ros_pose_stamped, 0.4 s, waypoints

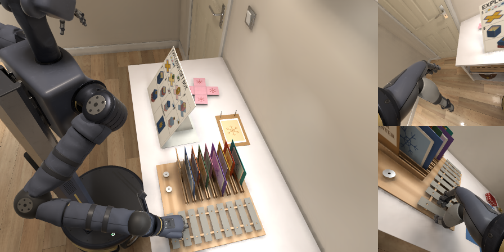R 47 -539 32, 3 -2 -100, 83 -56 4, 29, tips 15 25 124, 23 70 126, 6 69 125, -10 40 66, -21 39 59. L 317 374 343, 0 0 -100, -100 0 0, 96, tips 15 12 123, 21 -106 124, 4 -106 125, -13 -107 122, -28 -104 102. Base. Camera -168 -729 1002, 50 38 -78, 66 -75 6
right_pose: {position: {x: 0.0472, y: -0.5390, z: 0.0323}, orientation: {x: 0.884, y: 0.468, z: 0.010, w: 0.015}}
right_gripper: {position: 0.0290}
right_thumb: {thumb_x: 0.0150, thumb_y: 0.0254, thumb_z: 0.1244}
right_index: {index_x: 0.0235, index_y: 0.0698, index_z: 0.1256}
right_middle: {middle_x: 0.0058, middle_y: 0.0690, middle_z: 0.1253}
right_ring: {ring_x: -0.0098, ring_y: 0.0399, ring_z: 0.0656}
right_little: {little_x: -0.0214, little_y: 0.0391, little_z: 0.0593}
left_pose: {position: {x: 0.3171, y: 0.3740, z: 0.3425}, orientation: {x: -0.707, y: 0.707, z: 0.000, w: 0.000}}
left_gripper: {position: 0.0960}
left_thumb: {thumb_x: 0.0150, thumb_y: 0.0120, thumb_z: 0.1231}
left_index: {index_x: 0.0211, index_y: -0.1056, index_z: 0.1242}
left_middle: {middle_x: 0.0040, middle_y: -0.1062, middle_z: 0.1253}
left_ring: {ring_x: -0.0126, ring_y: -0.1069, ring_z: 0.1215}
left_little: {little_x: -0.0281, little_y: -0.1044, little_z: 0.1022}
base: {forward: 0.0000, left: 0.0000, turn_left: 0.000}

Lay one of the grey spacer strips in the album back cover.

right_pose: {position: {x: 0.0470, y: -0.5397, z: 0.0248}, orientation: {x: 0.884, y: 0.468, z: 0.009, w: 0.016}}
right_gripper: {position: 0.0305}
right_thumb: {thumb_x: 0.0150, thumb_y: 0.0236, thumb_z: 0.1248}
right_index: {index_x: 0.0233, index_y: 0.0697, index_z: 0.1254}
right_middle: {middle_x: 0.0058, middle_y: 0.0696, middle_z: 0.1256}
right_ring: {ring_x: -0.0102, ring_y: 0.0405, ring_z: 0.0660}
right_little: {little_x: -0.0213, little_y: 0.0391, little_z: 0.0591}
left_pose: {position: {x: 0.3172, y: 0.3740, z: 0.3425}, orientation: {x: -0.707, y: 0.707, z: 0.000, w: 0.000}}
base: {forward: 0.0000, left: 0.0000, turn_left: -0.001}
